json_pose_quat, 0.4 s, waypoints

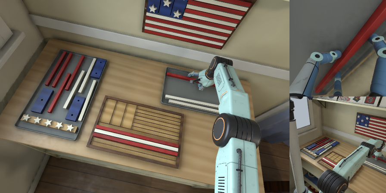R 756 -78 854, 22 -1 -97, 97 -6 22, 87, tips 0 1 142, 66 41 146, -66 38 147. Base. Camera 194 257 1647, 47 -3 -88, 13 -99 10
{"arm": {"position": [0.756, -0.078, 0.854], "rotation": [0.082, 0.725, 0.680, 0.078], "gripper": 0.087, "thumb": [0.000, 0.001, 0.142], "index": [0.066, 0.041, 0.146], "middle": [-0.066, 0.038, 0.147]}, "base": [0.000, 0.000, 0.000]}

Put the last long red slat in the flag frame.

{"arm": {"position": [0.732, -0.077, 0.856], "rotation": [0.049, 0.724, 0.686, 0.047], "gripper": 0.088, "thumb": [0.000, -0.002, 0.144], "index": [0.066, 0.039, 0.146], "middle": [-0.066, 0.039, 0.147]}}
